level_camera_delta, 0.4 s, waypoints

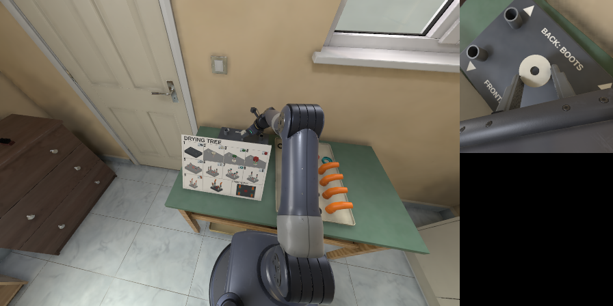R 102 640 678, -43 83 36, 64 0 77, 44. Base. Head 10 51. Camera 769, 0 77 63, 100 0 0

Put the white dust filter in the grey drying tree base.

R497507498500500500496 B500500500
